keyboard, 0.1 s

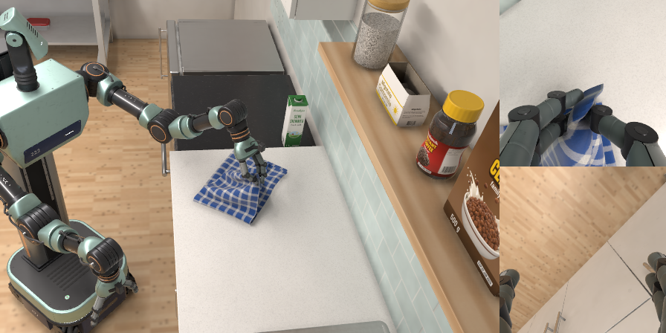R -282 1311 783, 0 100 0, 59 0 81, 126, tips 0 -75 146, 12 74 147, -12 74 147. L 123 1116 1136, 40 84 -36, -66 -1 -75, 0, tips 0 5 146, 12 -7 147, -12 -7 146. Camera 2194, 6 68 73, 100 -9 0

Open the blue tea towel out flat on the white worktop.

L> a8 r11 s16 k1 e2 l1
